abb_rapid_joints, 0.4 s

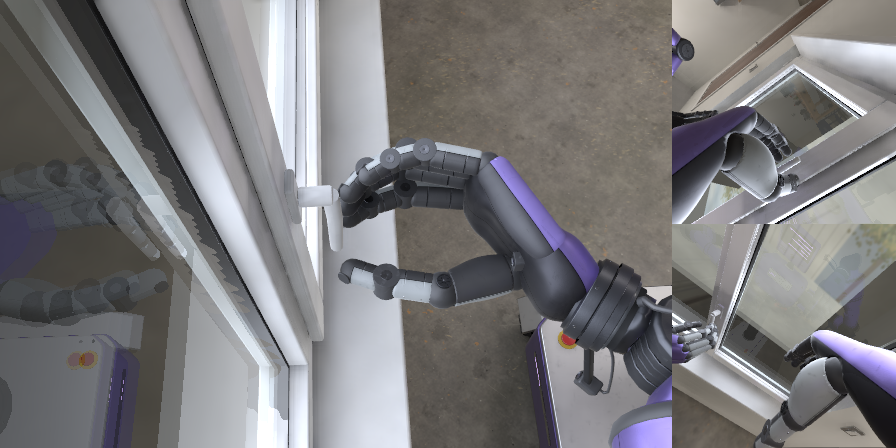R joints 114 49 -54 116 -90 116 -116, 577 -328 1426, 0 0 -100, 100 0 0, 168, tips 26 -18 216, 37 182 218, 7 183 219, -22 184 213, -49 181 180. L joints 94 35 -103 133 -12 -63 12, 745 14 1177, 100 2 -4, -2 100 -2, 44, tips 26 -47 218, 37 -117 219, 7 -117 219, -22 -118 213, -48 -122 191. Torso joints 458. Camera 731 325 1842, 5 -45 -89, -100 2 -7
T_ROB_R: MoveAbsJ [113.6,48.6,-53.8,115.9,-90.2,115.9,-116.4], vmax, fine, tool0;
T_ROB_R: g_MoveTo 168.0;
T_ROB_R: Set_thumb [26.2,-18.4,216.2];
T_ROB_R: Set_index [36.9,182.4,218.3];
T_ROB_R: Set_middle [6.9,183.1,219.3];
T_ROB_R: Set_ring [-21.9,183.8,212.8];
T_ROB_R: Set_little [-49.1,180.7,180.0];
T_ROB_L: MoveAbsJ [94.0,35.4,-102.6,133.5,-11.9,-62.9,12.0], vmax, fine, tool0;
T_ROB_L: g_MoveTo 44.0;
T_ROB_L: Set_thumb [26.4,-46.9,217.6];
T_ROB_L: Set_index [36.6,-116.9,219.5];
T_ROB_L: Set_middle [7.3,-117.3,218.9];
T_ROB_L: Set_ring [-21.7,-117.8,212.7];
T_ROB_L: Set_little [-48.5,-122.0,190.9];
Set_torso [457.5];

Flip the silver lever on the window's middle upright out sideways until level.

T_ROB_R: MoveAbsJ [114.2,48.3,-53.6,115.4,-89.9,116.3,-116.5], vmax, fine, tool0;
T_ROB_L: MoveAbsJ [94.0,35.3,-103.8,131.3,-14.6,-60.1,12.1], vmax, fine, tool0;
T_ROB_L: Set_thumb [26.3,-47.1,218.1];
T_ROB_L: Set_index [36.5,-116.6,219.6];
T_ROB_L: Set_little [-48.5,-121.9,190.9];
Set_torso [452.4];
